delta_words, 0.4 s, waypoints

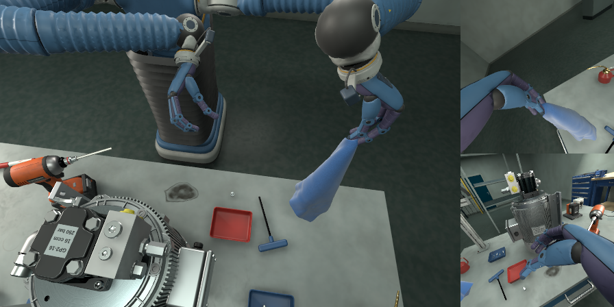R -63 530 378, 53 57 -63, -76 0 -65, 50, tips 15 9 144, 23 74 142, 6 74 142, -10 75 137. L 270 439 267, -3 97 -24, -100 -1 7, 0, tips 5 -38 142, 16 -45 143, 6 -50 147, -10 -42 138. Camera 837, 1 88 47, 100 -1 0

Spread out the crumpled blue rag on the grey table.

R right 0 close 1t500500500i500500500m500500500r500500500 L right 47 down 15 away 80 tipnear 6 cw 6 tipright 1t512469494i502517491m499518490r500499500
